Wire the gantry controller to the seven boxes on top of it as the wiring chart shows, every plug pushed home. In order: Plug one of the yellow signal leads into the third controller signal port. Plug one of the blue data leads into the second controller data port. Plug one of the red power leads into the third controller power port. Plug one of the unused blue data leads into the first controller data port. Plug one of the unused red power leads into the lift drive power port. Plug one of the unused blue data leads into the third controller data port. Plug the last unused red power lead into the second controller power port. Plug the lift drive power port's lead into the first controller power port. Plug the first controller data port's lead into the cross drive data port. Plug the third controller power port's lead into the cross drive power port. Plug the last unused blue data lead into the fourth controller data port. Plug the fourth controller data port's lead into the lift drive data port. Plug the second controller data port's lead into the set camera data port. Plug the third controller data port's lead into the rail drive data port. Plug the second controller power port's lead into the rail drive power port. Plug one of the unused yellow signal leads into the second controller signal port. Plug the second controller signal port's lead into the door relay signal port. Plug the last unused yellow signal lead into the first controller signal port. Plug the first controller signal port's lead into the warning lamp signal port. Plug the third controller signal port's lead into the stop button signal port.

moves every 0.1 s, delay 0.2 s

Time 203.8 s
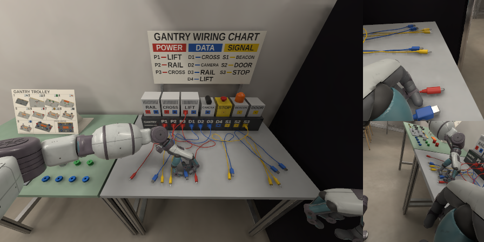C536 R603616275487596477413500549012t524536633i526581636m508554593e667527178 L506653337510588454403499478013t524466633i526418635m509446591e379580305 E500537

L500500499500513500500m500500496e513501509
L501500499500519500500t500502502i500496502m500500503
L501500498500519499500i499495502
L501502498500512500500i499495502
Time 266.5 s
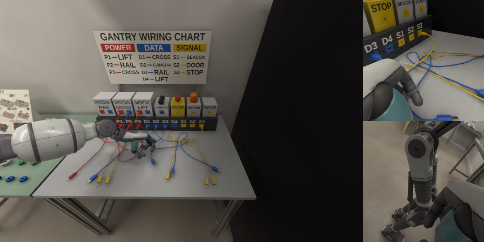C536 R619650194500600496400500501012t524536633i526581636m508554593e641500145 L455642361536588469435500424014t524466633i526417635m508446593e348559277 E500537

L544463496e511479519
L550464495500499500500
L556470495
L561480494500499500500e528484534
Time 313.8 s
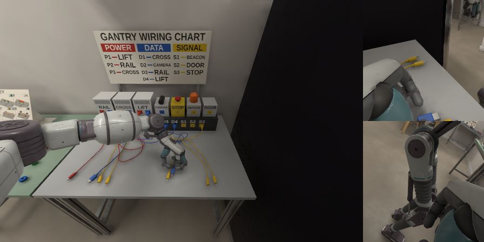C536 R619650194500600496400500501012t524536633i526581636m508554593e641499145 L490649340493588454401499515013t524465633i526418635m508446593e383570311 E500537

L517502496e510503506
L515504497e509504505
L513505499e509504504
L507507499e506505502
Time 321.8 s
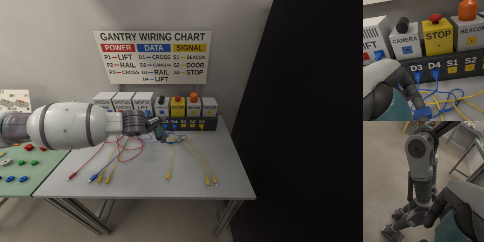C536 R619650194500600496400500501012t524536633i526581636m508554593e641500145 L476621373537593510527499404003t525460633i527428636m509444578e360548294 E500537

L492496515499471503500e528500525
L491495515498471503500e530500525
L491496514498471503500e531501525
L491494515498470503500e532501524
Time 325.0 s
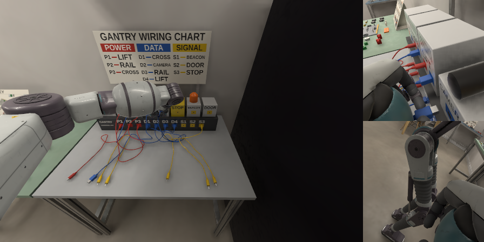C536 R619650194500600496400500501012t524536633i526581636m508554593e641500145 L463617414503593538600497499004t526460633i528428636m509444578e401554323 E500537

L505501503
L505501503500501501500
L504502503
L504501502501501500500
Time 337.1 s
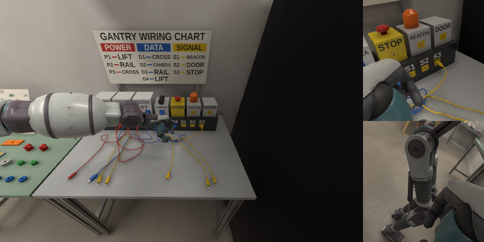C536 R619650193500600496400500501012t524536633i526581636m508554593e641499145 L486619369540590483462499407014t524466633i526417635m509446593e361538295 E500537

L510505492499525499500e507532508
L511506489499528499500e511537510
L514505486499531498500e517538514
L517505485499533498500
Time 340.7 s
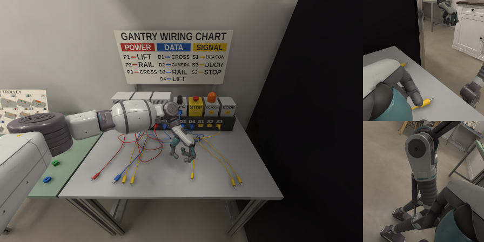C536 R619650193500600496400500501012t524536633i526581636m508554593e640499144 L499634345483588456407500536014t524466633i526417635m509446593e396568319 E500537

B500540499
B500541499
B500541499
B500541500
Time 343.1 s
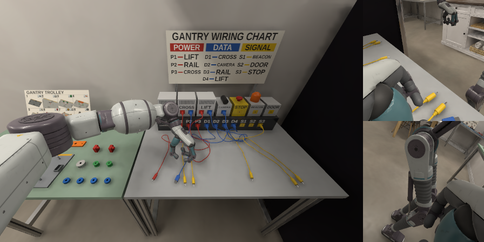C536 R619649193500600496400500501012t524536633i526581636m508554593e641499145 L499634345483588456407500536014t524466633i526417635m509446593e397568319 E500537

L499504495
L497508490500501500500
L494515482500502500500
L492519476501503500500
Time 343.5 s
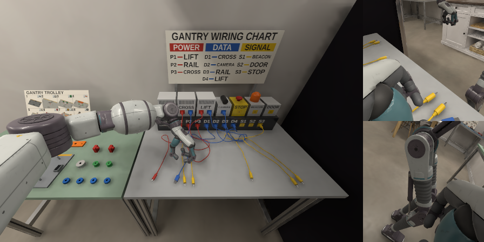C536 R619650193500600496400500501012t524536633i526581636m508554593e640499144 L499635344483588456407500537014t524466633i526417635m509446593e396568319 E500537

L492523476501503500500e489508492
L493523481500503500500e493508494
L492521490e495508495
L490519497
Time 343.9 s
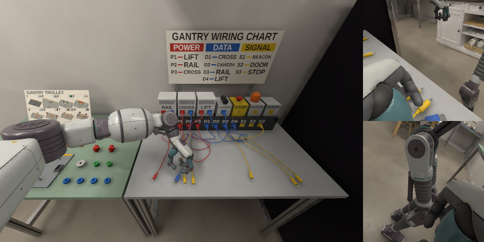C536 R619650194500600496400500501012t524536633i526581636m508554593e641499145 L496645334481588458409500541014t524466633i526417635m509446593e392572315 E500537

L488512503
L486507505
L486507506
L488510505
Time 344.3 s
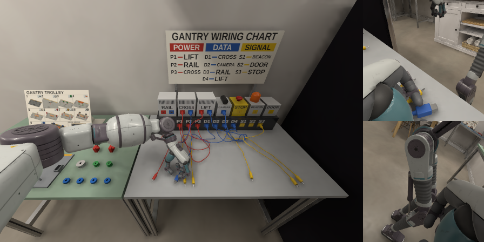C536 R619650193500600496400500501012t524536633i526581636m508554593e641499145 L492650334481588457409500541014t524466633i526418634m509446593e390575314 E500537

L492511503i499500502
L495512501
L496512501i498500503
Li498500504
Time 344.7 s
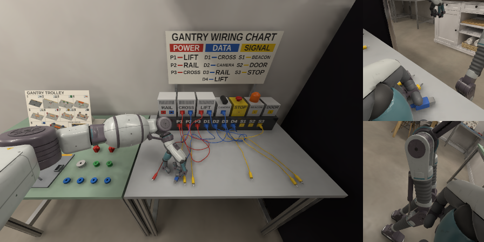C536 R619650194500600496400500501012t524536633i526581636m508554593e640500145 L489650336482589457409501541014t524466633i527417633m509446593e388576313 E500537

Li498499505
Li498499505
Li498498506
hold
Lt500498500i499498504
L497509502t500495500i500502502
L497506503i500503502
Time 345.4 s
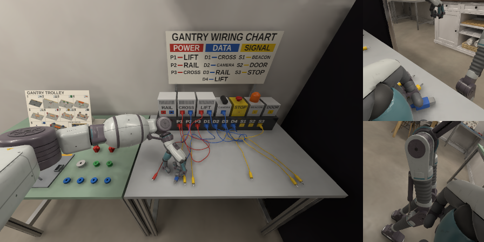C536 R619650194500600496400500501012t524536633i526581636m508554593e640499145 L489650336483589457409502542013t524466633i526420634m509446593e388576313 E500537

L498504504t500496500
Li500503502
L499503502t500498500i500503502
L499502501t500498500i500503502
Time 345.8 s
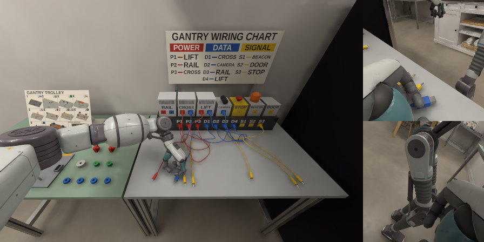C536 R619650193500600496400500501012t524536633i526581636m508554593e641499145 L489650336482588457409501542006t524461633i527424634m509446593e389575313 E500537

Lt500497500i500503501
L500501501t500496500i500505500
Lt500496500i500504501
Lt500496500i500504501
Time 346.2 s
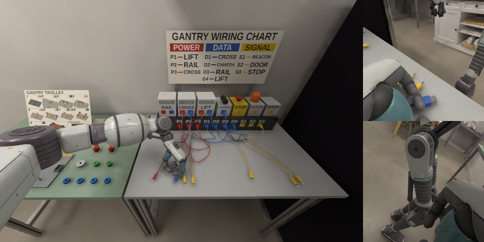C536 R619650193500600496400500501012t524536633i526581636m508554593e640499145 L488650336481588457409500541001t524458634i527428635m509446593e389575313 E500537

Lt499496500i500504501
Lt499496500i500504500
Lt500496500
L500501500t500495500
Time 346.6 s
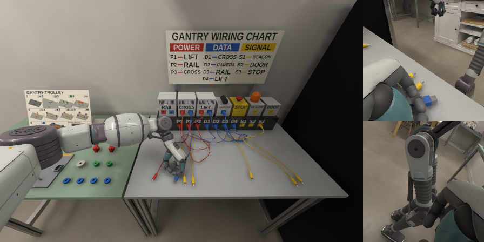C536 R619650193500600496400500501012t524536633i526581636m508554593e640499145 L488650337481588457409500541000t524454634i527433636m509446593e389575313 E500537

L500502500t501498498i501503498
Lt501493495i501508495m500500497
Lt502487492i503514492m500501496
Lt503483490i504517489
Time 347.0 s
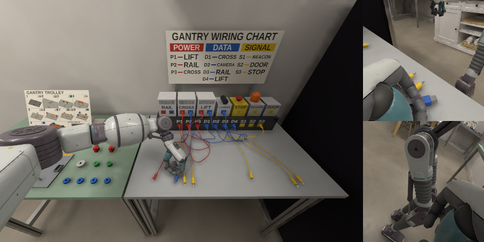C536 R619650193500600496400500501012t524536633i526581636m508554593e641499145 L488650337481588457409500541000t524451633i528435635m509446593e389575313 E500537

L499502499i503516490m500500496
Lt503483490m500500496
Lm500500496
Lm500500496
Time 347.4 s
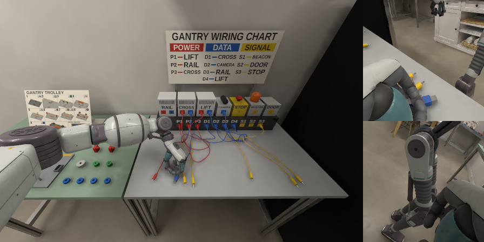C536 R619650193500600496400500501012t524536633i526581636m508554593e641499145 L488650336481588457409500541000t524451633i529437634m509446587e389575313 E500537

L500501500t503484491i502514491m500500496
Lm500500496
Lm500499497
Lm500499498
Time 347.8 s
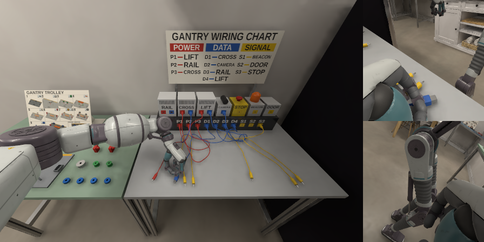C536 R619650193500600496400500501012t524536633i526581636m508554593e641499145 L488651336481588457409500541000t524450633i529437634m509446582e389575313 E500537

Lm500499498
Lm500499499
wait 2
L500500500
Lt502488493i501509494m500500502
Lt501500498i499496499m500501507
Lt500513500i497484501m500502510
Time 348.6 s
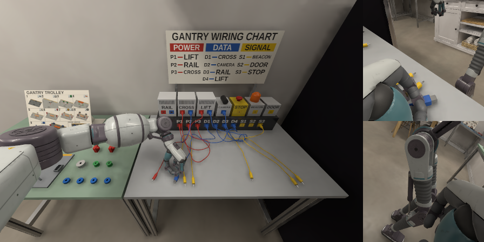C536 R619650193500600496400500501012t524536633i526581636m508554593e641499145 L488650336481588457409500541000t524450633i529437634m509444579e389575313 E500537

Lt500516502i496482502m500500507
Lt500514502i497485502m500500507
Li498490502m500500505
Li498492501
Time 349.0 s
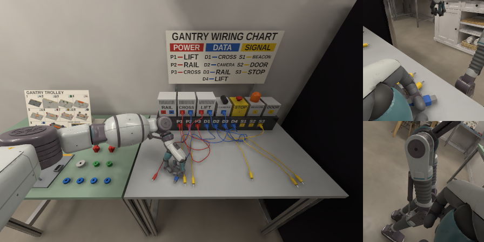C536 R619650193500600496400500501012t524536633i526581636m508554593e641499145 L488650337481588457409500541007t524462633i527424634m509445588e389575313 E500537

Li498493501
hold
hold
Li499497502
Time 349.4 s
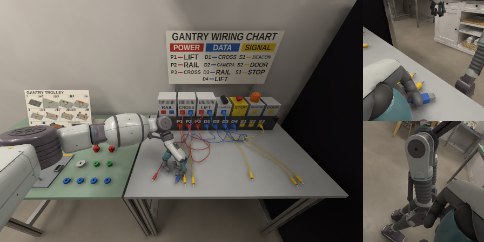C536 R619650193500600496400500501012t524536633i526581636m508554593e641499145 L488650337481588457409500541014t524466633i526417634m509446593e389575313 E500537

hold
L501500500i499498502
L501497499
L501491499i499499502
L501483500i500501500
L507480504i500503499
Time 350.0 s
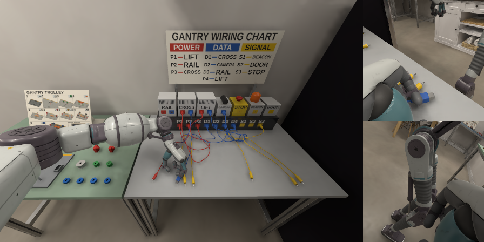C536 R619650193500600496400500501012t524536633i526581636m508554593e641499144 L489649336481588457409500541016t524466633i525414636m509446593e388575313 E500537

L515484509
L521493512i500502499e521496512
L524499513e524499513
L520503511e520501510
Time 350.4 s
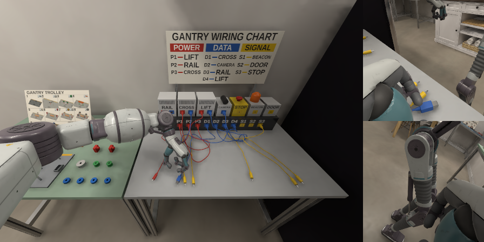C536 R619650194500600496400500501012t524536633i526581636m508554593e641499145 L492643338481588458409500541015t524466633i525417636m509446593e391573315 E500537

L513504507
L506501505
hold
hold
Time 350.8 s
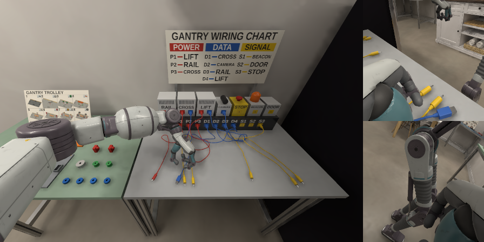C536 R619650193500600496400500501012t524536633i526581636m508554593e640499144 L500643343480588457409500541014t524466633i526417635m509446593e399573319 E500537

hold
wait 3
L500501500
hold
hold
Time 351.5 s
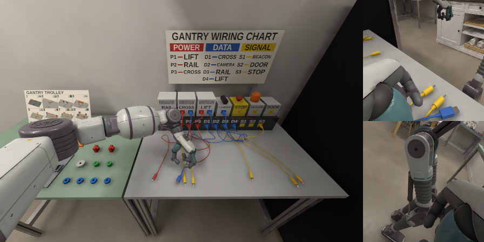C536 R619650193500600496400500501012t524536633i526581636m508554593e640499144 L500643343480588457409500541014t524466633i526417635m509446593e399573319 E500537

hold
L497497496502500501500t500503500i500497500
L494494491504500503500t500507500i499494500
L489490486506500506500t500510500i499491500
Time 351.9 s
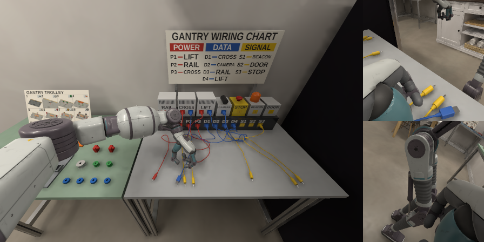C536 R619650193500600496400500501012t524536633i526581636m508554593e640499144 L500643343480588457409500541014t524466633i526417635m509446593e399573319 E500537

L486490482507500508500t499511505i498490505
L485492481508500509500t497511512i497491510
L486498482507500508500t497511516i497489516e486482496
L491506488504500505500t498506512
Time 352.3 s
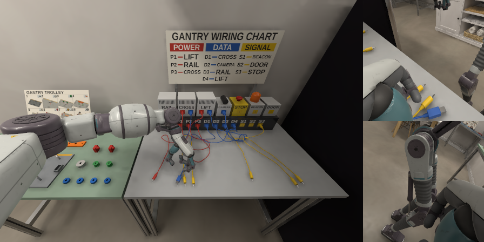C536 R619650193500600496400500501012t524536633i526581636m508554593e641499144 L495640337472590466410487541030t524477636i524407638m509446593e394567317 E500537

L496512496
L499512500t499501502
L500507501500500500500t500502501
L500503500t501500500
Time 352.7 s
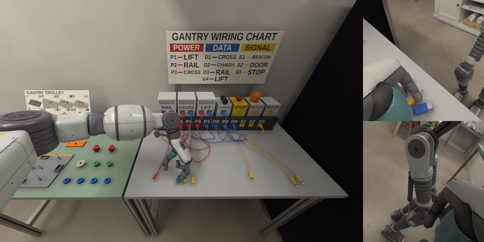C536 R619650193500600496400500501012t524536633i526581636m508554593e641499145 L491643333466589470411479540043t521485651i521397652m509446593e390565316 E500537

L499501500t501500500
L497500502t499500500
L494500503t498501500
L492501504
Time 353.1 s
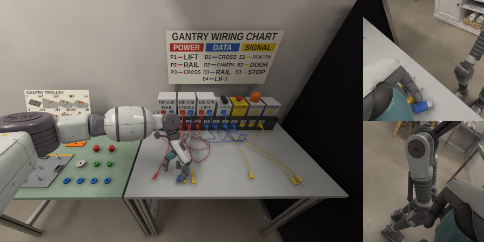C536 R619650193500600496400500501012t524536633i526581636m508554593e641499145 L491644334466589471411479540043t522486651i521397652m509446593e390565316 E500537

L490500504
L489500504
L490500504
L491500504e496496498
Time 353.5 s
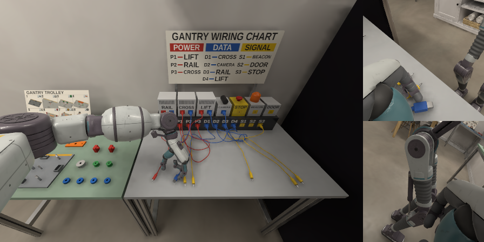C536 R619650193500600496400500501012t524536633i526581636m508554593e641499144 L487644335466589471411479540044t520486651i521397652m509446593e388565315 E500537

L493500503
L494500503
L495501502
hold
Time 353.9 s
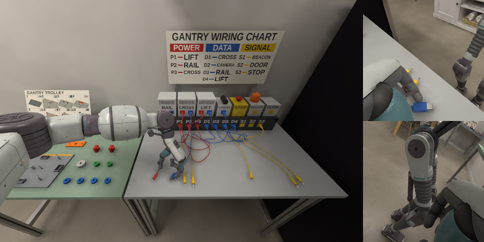C536 R619650194500600496400500501012t524536633i526581636m508554593e641500145 L484644337466589471411479540044t520486651i521397652m509446593e386564314 E500537

L498500500
hold
hold
hold
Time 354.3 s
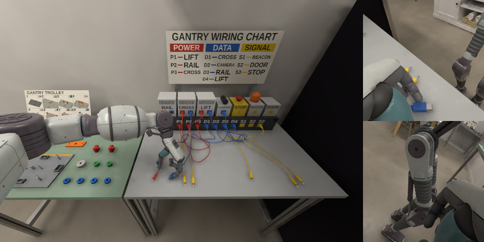C536 R619650194500600496400500501012t524536633i526581636m508554593e641500145 L483644337466589471411479540044t520486651i521397652m509446593e385564313 E500537

L500496500t502500499i500502497
L501492501t502497494i501505491
L504487503499503499500t503493487i502508486
L510486504497506497500t503490484i503509486
L518493508494510495500t502489488i502509491
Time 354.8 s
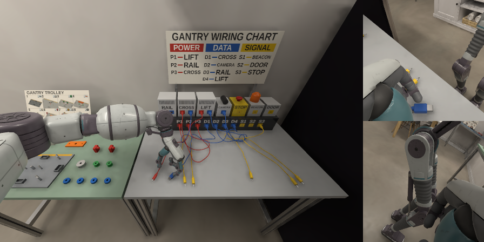C536 R619650194500600496400500501012t524536633i526581636m508554593e641500145 L483641338466590471411480541038t522483645i523404644m509446593e386563314 E500537

L524503510492513494500t501489494i502509497e535511517
L526510511492515494500t500493498i500502499
L525510509492514495500t500498498i500502498m500500498
L520508506493511496500t500507501i500502500m499500500
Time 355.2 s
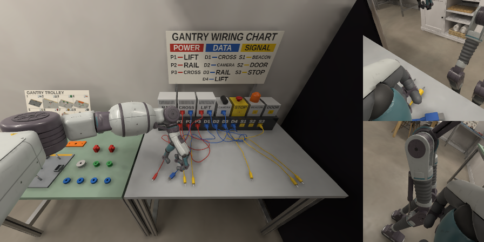C536 R619650193500600496400500501012t524536633i526581636m508554593e641499145 L492640341469589468419492558020t524470634i525414635m509446593e398567320 E500537

L513506503496508497500t500504500i500504500
L506503502t500499500i500504501m500500501
L502501500499501500500t500495499
Lt500495500
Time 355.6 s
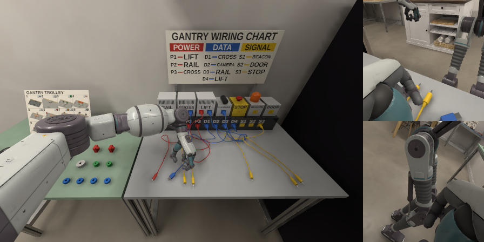C536 R619650193500600496400500501012t524536633i526581636m508554593e640499145 L498643343469589465426500567023t524474634i525416635m508446593e408572323 E500537

L500500500500500500500t500495500
L499500500t501496499i501504498m500500499
L495501496t500501500i500499500m500499500
L489502492500499500500t500501500i500500501e486497496
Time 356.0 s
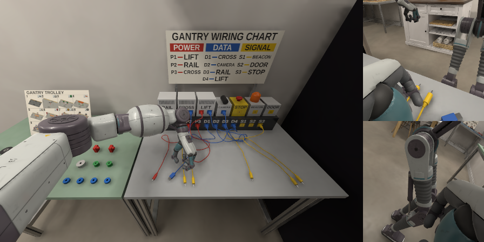C536 R619650193500600496400500501012t524536633i526581636m508554593e641499144 L498643343469588465426501567014t524467633i526418635m509446593e409572323 E500537

L482505485501498500500t500500501i500498501m500500501
L478507481
L481514484500499500500
L487520491
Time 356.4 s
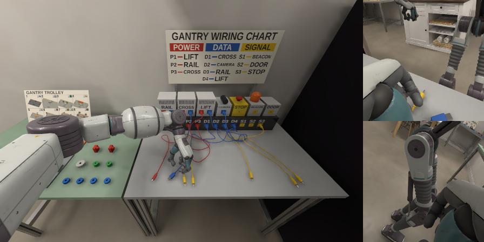C536 R619649193500600496400500501012t524536633i526581636m508554593e640499144 L492645337469589465425500566015t524467633i526418635m509445593e400572320 E500537

L492520499
L494514504e500503499
L497509504500499500500
L499506501
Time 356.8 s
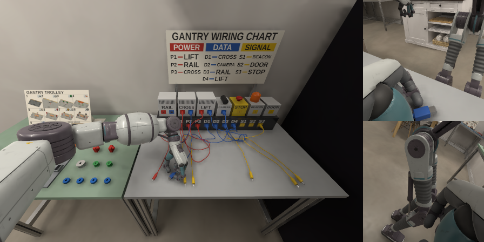C536 R619649193500600496400500501012t524536633i526581636m508554593e640499144 L487652335469588465424500566014t524466634i526418635m509446593e397575317 E500537

Lt499500500
hold
Li499500500
Lt498500501
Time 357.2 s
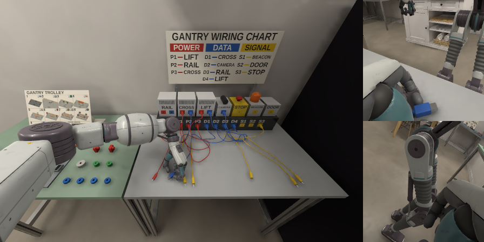C536 R619650193500600496400500501012t524536633i526581636m508554593e641499145 L487653336470589465424500565014t525466633i526418635m509446593e398575318 E500537

Lt499499501i500501501
Lt499495501i501504501
L500502500
Lt499496500i500505500
Li500505500
Li500505500
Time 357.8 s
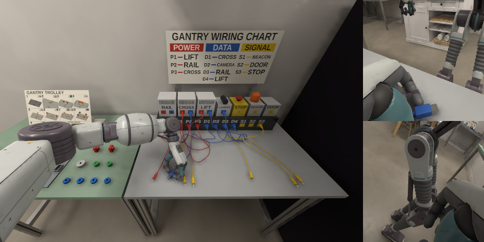C536 R619650193500600496400500501012t524536633i526581636m508554593e641499145 L487653336470589465424500565009t525463633i527421635m509446593e398575318 E500537

Lt499499500i501505500
L500501500t499497500i501505500
Lt499498499i500503498m500500499
L500502499t500491496i501508495m500500496
